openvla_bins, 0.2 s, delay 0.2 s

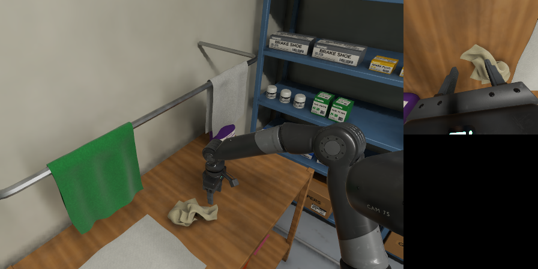R 52 240 1070, 2 81 59, -47 53 -70, 63. Camera 1760, -2 -81 -59

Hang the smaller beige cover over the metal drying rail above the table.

131 133 133 127 95 104 135
